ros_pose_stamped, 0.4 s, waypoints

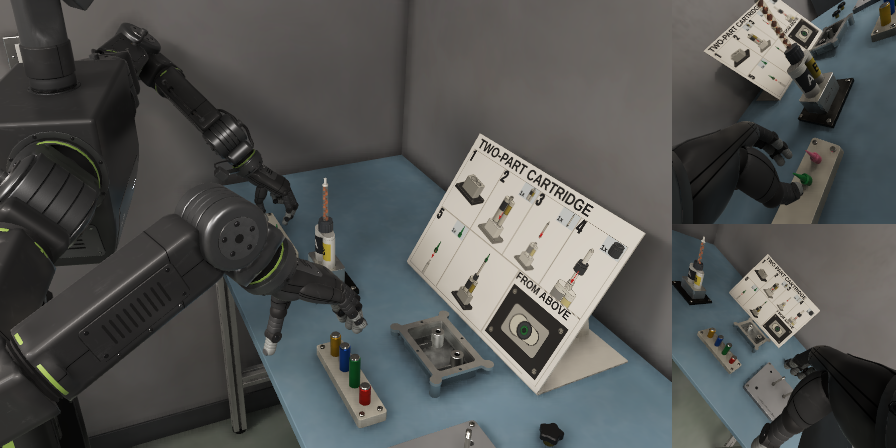R 370 -343 284, 0 0 -100, 91 42 0, 81, tips 13 -10 103, 18 89 104, 3 90 105, -11 90 102, -24 88 86. L 352 298 74, 0 0 -100, -98 21 0, 29, tips 13 -18 104, 20 -60 105, 5 -60 105, -8 -34 55, -18 -32 50. Camera 329 -943 772, 11 86 -50, 99 -12 0
right_pose: {position: {x: 0.3705, y: -0.3426, z: 0.2837}, orientation: {x: 0.537, y: 0.843, z: 0.000, w: 0.001}}
right_gripper: {position: 0.0806}
right_thumb: {thumb_x: 0.0126, thumb_y: -0.0103, thumb_z: 0.1033}
right_index: {index_x: 0.0177, index_y: 0.0890, index_z: 0.1043}
right_middle: {middle_x: 0.0033, middle_y: 0.0895, middle_z: 0.1053}
right_ring: {ring_x: -0.0105, ring_y: 0.0899, ring_z: 0.1022}
right_little: {little_x: -0.0237, little_y: 0.0879, little_z: 0.0858}
left_pose: {position: {x: 0.3519, y: 0.2985, z: 0.0742}, orientation: {x: -0.628, y: 0.778, z: -0.001, w: 0.000}}
left_gripper: {position: 0.0291}
left_thumb: {thumb_x: 0.0128, thumb_y: -0.0185, thumb_z: 0.1045}
left_index: {index_x: 0.0203, index_y: -0.0603, index_z: 0.1054}
left_middle: {middle_x: 0.0053, middle_y: -0.0600, middle_z: 0.1055}
left_ring: {ring_x: -0.0083, ring_y: -0.0337, ring_z: 0.0552}
left_little: {little_x: -0.0178, little_y: -0.0324, little_z: 0.0500}

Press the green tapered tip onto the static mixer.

right_pose: {position: {x: 0.3706, y: -0.3426, z: 0.2836}, orientation: {x: 0.537, y: 0.843, z: 0.000, w: 0.001}}
right_thumb: {thumb_x: 0.0125, thumb_y: -0.0103, thumb_z: 0.1033}
left_pose: {position: {x: 0.3527, y: 0.2981, z: 0.0351}, orientation: {x: -0.628, y: 0.778, z: -0.001, w: 0.000}}
left_gripper: {position: 0.0279}
left_thumb: {thumb_x: 0.0129, thumb_y: -0.0203, thumb_z: 0.1045}
left_index: {index_x: 0.0203, index_y: -0.0584, index_z: 0.1054}
left_middle: {middle_x: 0.0052, middle_y: -0.0587, middle_z: 0.1054}
left_ring: {ring_x: -0.0084, ring_y: -0.0338, ring_z: 0.0554}
left_little: {little_x: -0.0172, little_y: -0.0325, little_z: 0.0494}
